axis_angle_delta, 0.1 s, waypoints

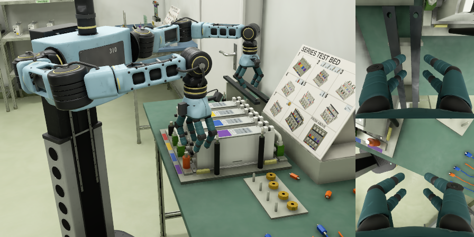R 531 -72 200, -1 -1 -100, 96 -27 -1, 37, tips 19 -27 131, 19 26 131, -19 26 131, -19 -26 131. L 361 590 158, 0 0 -100, -67 -74 0, 33, tips 19 25 131, 19 -25 131, -19 -25 131, -19 25 131. Base. Camera 1037 -809 645, -56 73 -39, 80 60 -3

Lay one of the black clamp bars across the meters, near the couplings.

right position: 0.1 0.0 0.0; rotation: 0.39 -0.67 0.63 0.9; gripper: 3.7; thumb: 0.0 0.0 0.0; index: 0.0 0.0 0.0; middle: 0.0 0.0 0.0; ring: 0.0 0.0 0.0
left position: -5.2 5.1 -0.5; rotation: -0.01 0.28 -0.96 0.7; gripper: 3.4; thumb: 0.0 0.0 0.0; index: 0.0 0.0 0.0; middle: 0.0 0.0 0.0; ring: 0.0 0.0 0.0
base: 0.0 0.0 0.0
